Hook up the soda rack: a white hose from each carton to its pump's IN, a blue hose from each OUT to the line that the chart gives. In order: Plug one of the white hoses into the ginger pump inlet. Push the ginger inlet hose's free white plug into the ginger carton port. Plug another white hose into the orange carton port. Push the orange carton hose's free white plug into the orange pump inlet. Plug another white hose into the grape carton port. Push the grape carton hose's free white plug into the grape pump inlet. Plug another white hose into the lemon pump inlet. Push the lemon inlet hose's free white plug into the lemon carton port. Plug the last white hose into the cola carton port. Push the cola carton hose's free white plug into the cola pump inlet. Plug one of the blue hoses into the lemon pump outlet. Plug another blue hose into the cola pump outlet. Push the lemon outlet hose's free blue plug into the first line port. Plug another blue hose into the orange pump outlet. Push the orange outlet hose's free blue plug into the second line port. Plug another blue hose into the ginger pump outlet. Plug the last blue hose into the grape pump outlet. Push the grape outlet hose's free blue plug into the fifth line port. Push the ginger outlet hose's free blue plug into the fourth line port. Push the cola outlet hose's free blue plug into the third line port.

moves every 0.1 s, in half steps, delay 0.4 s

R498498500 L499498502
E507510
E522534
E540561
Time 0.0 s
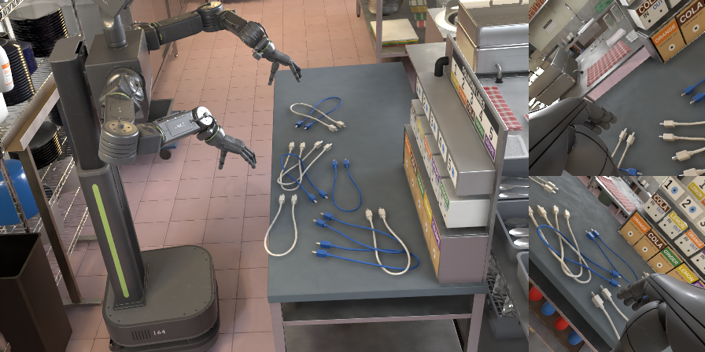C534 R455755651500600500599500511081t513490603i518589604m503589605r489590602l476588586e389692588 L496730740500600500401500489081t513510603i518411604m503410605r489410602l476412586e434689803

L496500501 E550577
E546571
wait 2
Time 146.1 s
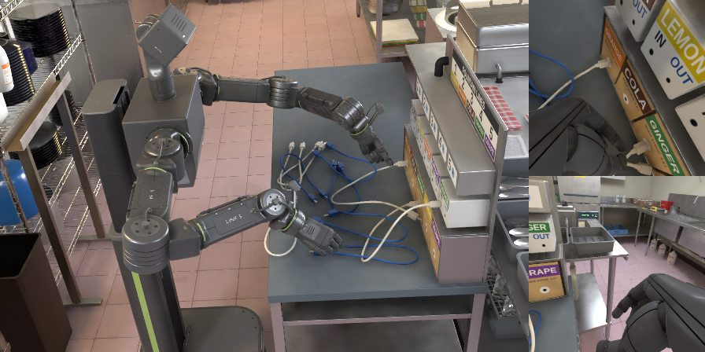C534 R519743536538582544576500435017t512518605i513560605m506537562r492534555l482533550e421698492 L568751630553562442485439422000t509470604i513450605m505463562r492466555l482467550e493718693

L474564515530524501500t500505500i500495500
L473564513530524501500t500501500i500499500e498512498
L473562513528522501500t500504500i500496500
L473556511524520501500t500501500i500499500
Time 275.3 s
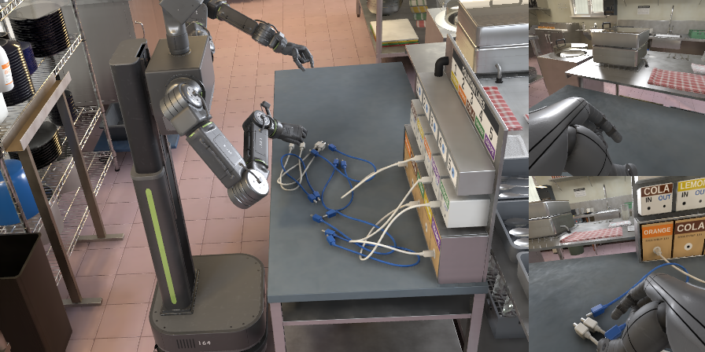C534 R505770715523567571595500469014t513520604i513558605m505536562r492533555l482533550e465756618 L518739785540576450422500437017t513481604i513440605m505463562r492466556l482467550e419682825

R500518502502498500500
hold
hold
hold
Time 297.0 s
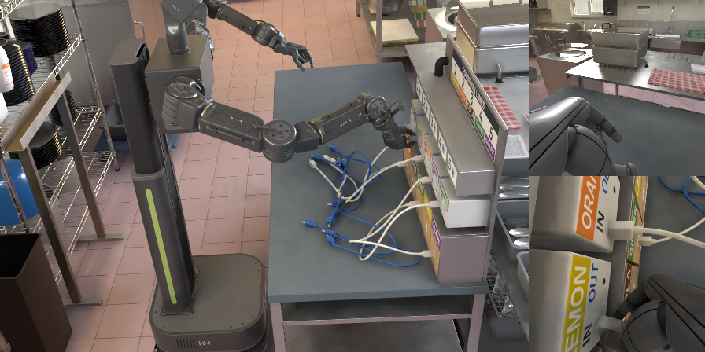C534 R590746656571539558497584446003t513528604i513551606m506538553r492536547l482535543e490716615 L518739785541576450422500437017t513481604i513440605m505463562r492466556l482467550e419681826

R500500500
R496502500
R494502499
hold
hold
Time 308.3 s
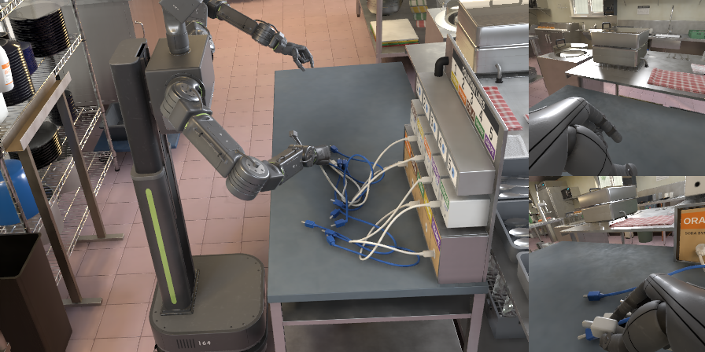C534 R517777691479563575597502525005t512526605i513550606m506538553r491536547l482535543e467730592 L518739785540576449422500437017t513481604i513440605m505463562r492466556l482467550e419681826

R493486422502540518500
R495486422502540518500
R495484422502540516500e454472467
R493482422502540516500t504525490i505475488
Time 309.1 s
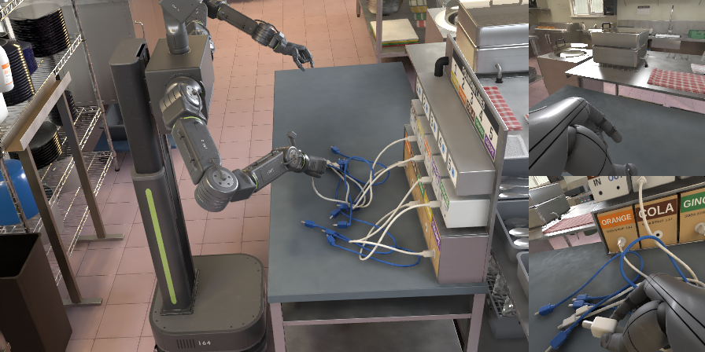C534 R517771667501559580596521483005t512526604i513549605m506538553r491536547l482536543e448728579 L518739785540576449422500437017t513481604i513440605m505463562r492466556l482467550e419681826

R501492425504540516500
R506496427508540513500t503521492i504479491
R512502428510540513500t502514496i502486495
R516504430509540511500
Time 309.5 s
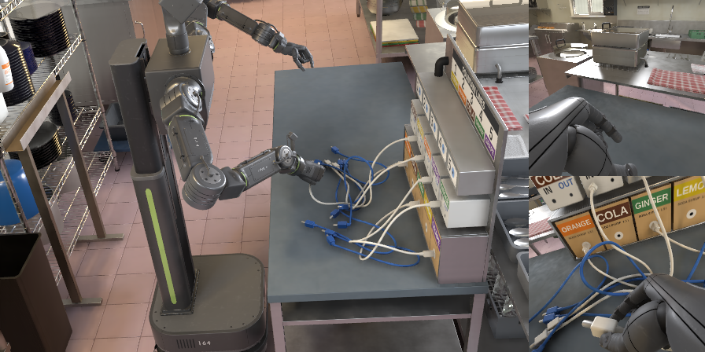C534 R516769655513559579588530463005t513526604i513550606m506538553r491536547l482536543e441722575 L518739785540576450422500437017t513481604i513440605m505463562r492466556l482467550e419682826

R518506433511540511500
R521506435511542511500
R520508433511542511500
R522508433511542511500
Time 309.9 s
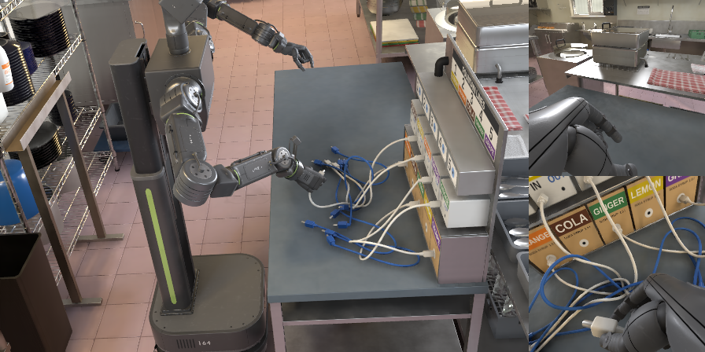C534 R518768643526558577575539446005t513526605i513550606m506538553r491537547l482536543e436717572 L518739785541576450422500437017t513481604i513440605m505463562r492466556l482467550e419682826

R520510431511542511500
R518510433511540509500
R521510437511540509500
R526510445509540509500
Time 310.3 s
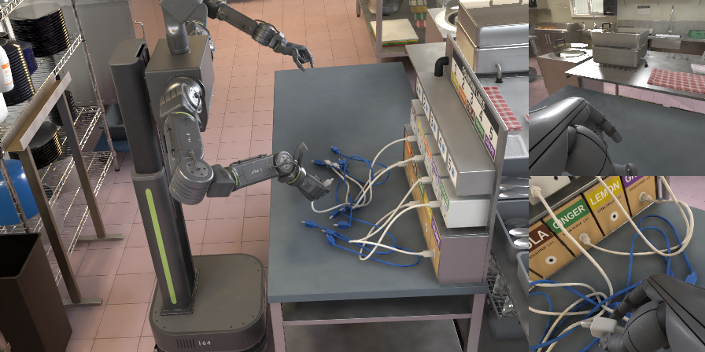C534 R522770631542555573556547432005t512526605i514550606m506538553r491537547l482536543e434714571 L518739785540576450422500437017t513481604i513440605m505463562r492466556l482467550e419682826

R541514453509540507500
R558516459507540505500t503517494i502483493e536540518
R575520469504540504500t503520493i503480492
R588522476500538502500t503523491i504478490
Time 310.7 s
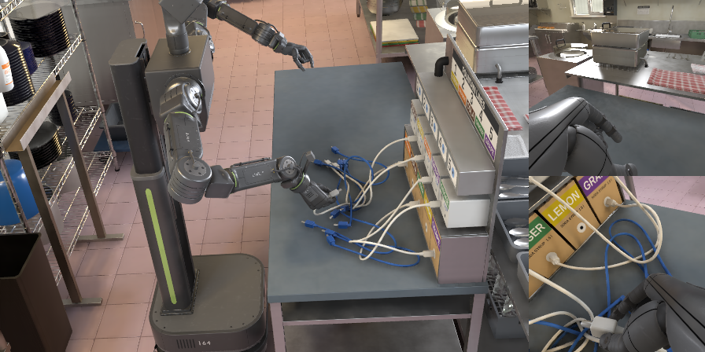C534 R526771622552553567540554426005t513526605i514550606m506538553r491537547l482536543e433714571 L518739785541576450422500437017t513481604i513440605m505463562r492466556l482467550e419682826

R594522481498536500500t502525490i505476489
R599520482496534498500t502527488i506473486
R599516484494530499500t502528487i506472485
R601512486492526499500e584544563
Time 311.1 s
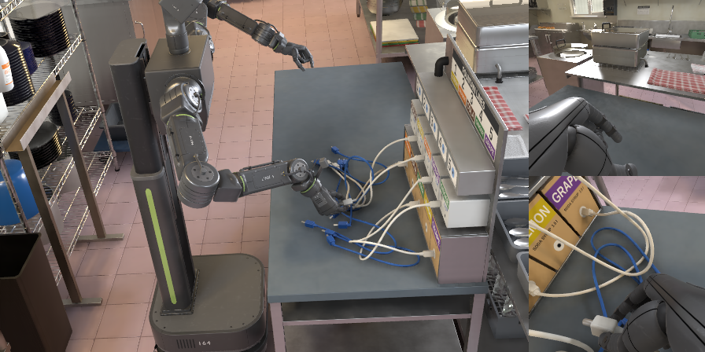C534 R536774615564552556522558421005t514526605i513550606m506537553r491537547l482536543e438719573 L518739785541576450422500437017t513481604i513440605m505463562r492466556l482467550e419681826

R599510484488522499500
R595510483484518498500
R582510478478514499500
R567512474472510499500
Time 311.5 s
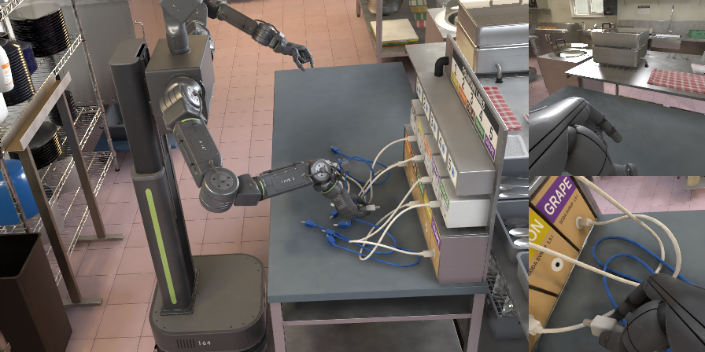C534 R552777612573553543507557418004t515527604i513550606m506537553r491537547l482536543e449730581 L518739785541576450422500437017t513481604i513440605m505463562r492466556l482467550e419681826

R548510466466506498500t501527488
R532512460462504498500
R521512455458502501500t502529487i506471485
R519512454456502503500
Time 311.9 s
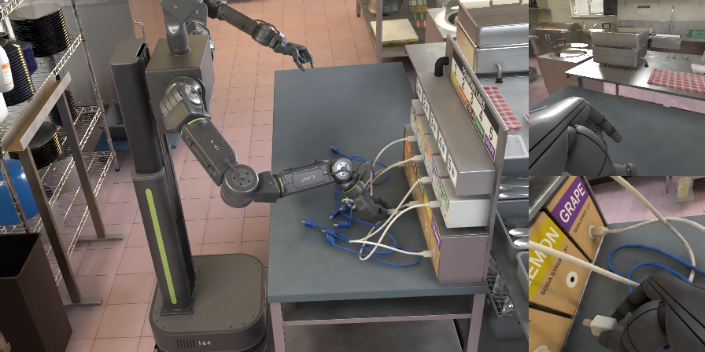C534 R567779608576556531499550413004t515527604i513550606m506537553r491537547l482536543e461734591 L518739785540576450422500437017t513481604i513440605m505463562r492466556l482467550e419681826

R521510457460502505500
R522510461466504504500
R523504471474506505500
R522500479483506506500
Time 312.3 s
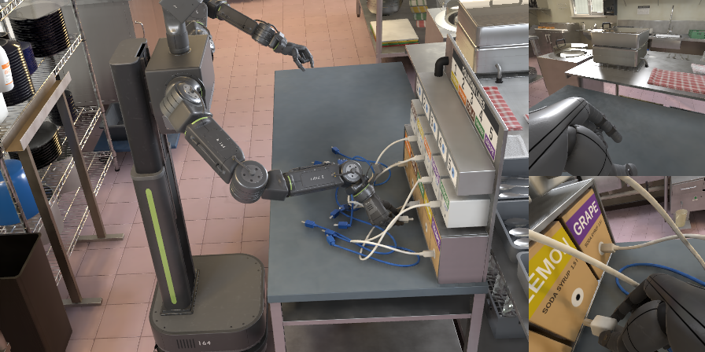C534 R573782601577561518497531405004t515527604i513550606m506537553r491537547l482536543e467736596 L518739785541576450422500437017t513481604i513440605m505463562r492466556l482467550e419681826

R515498488491506505500
Rt500522492i504477490
Rt499514496i503485495
R500498498
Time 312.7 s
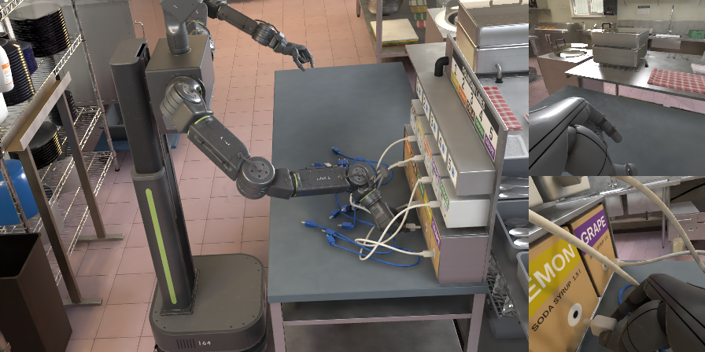C534 R577784595575566504494513401004t515527604i513550606m506537553r491537547l482536543e473736603 L518739785541576450422500437017t513481604i513440605m505463562r492466556l482467550e419681826

Rt499515495i502484494
hold
hold
R498498500500498498500e502494496
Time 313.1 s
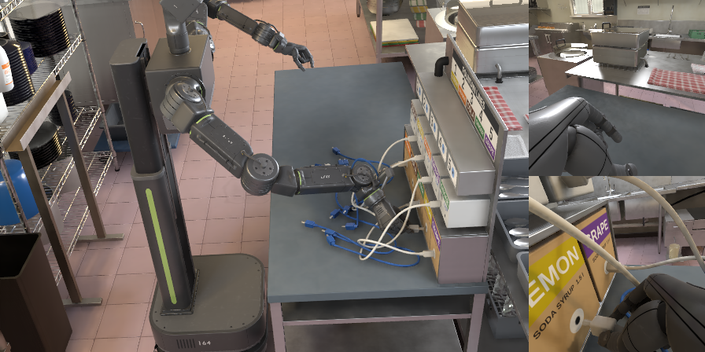C534 R578784594574567502492511401005t515526605i514550606m506537553r491537547l482536543e475735604 L518739785540576450422500437017t513481604i513440605m505463562r492466556l482467550e419681826

R500498500500496496500
R500496498499494494500
R498496498499492494500
hold
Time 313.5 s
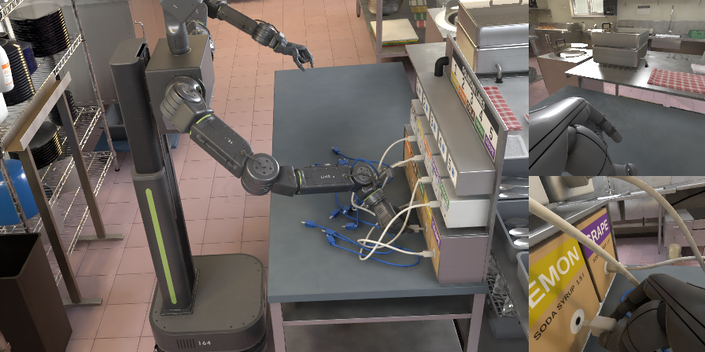C534 R578783594574567502492511401005t514526605i514550606m506537553r491537547l482536543e475735605 L518739785541576450422500437017t513481604i513440605m505463562r492466556l482467550e419681826

R498498498
hold
hold
hold
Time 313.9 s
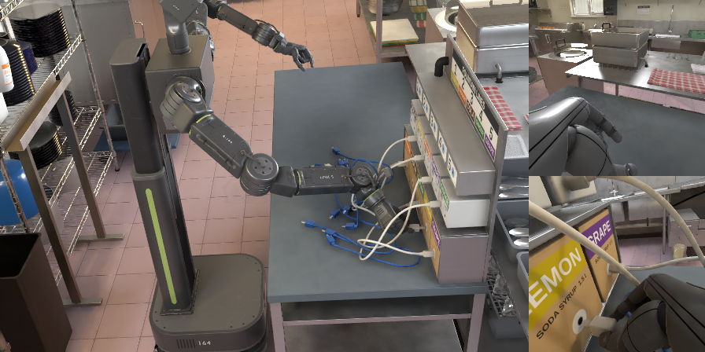C534 R578783594576565504496510401005t514526605i514550606m506537553r491537547l482536543e474735603 L518739785540576450422500437017t513481604i513440605m505463562r492466556l482467550e419681826

hold
hold
hold
hold
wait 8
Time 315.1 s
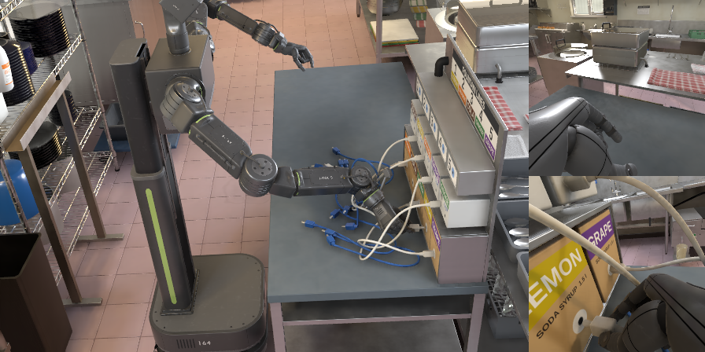C534 R578783594576565504497510401005t514526605i514550606m506537553r491537547l482536543e474735602 L518739785540576450422500437017t513481604i513440605m505463562r492466556l482467550e419681826

hold
hold
hold
hold
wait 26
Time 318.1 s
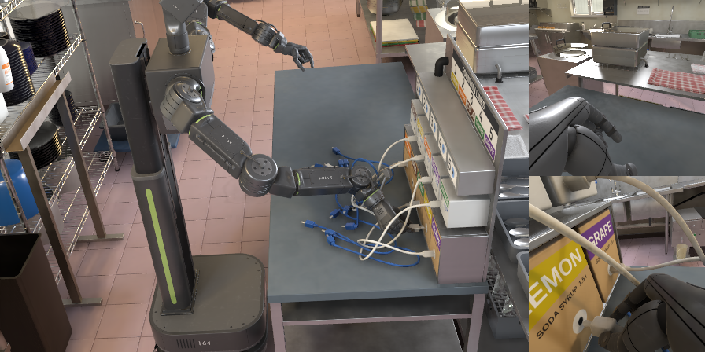C534 R578783594576565504497510401005t514526605i514550606m506537553r491537547l482536543e474735602 L518739785541576450422500437017t513481604i513440605m505463562r492466556l482467550e419681826

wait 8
R500498498
R502500498
R504500498
R504500498
R504498498
R504498498
R504498500
R504498500
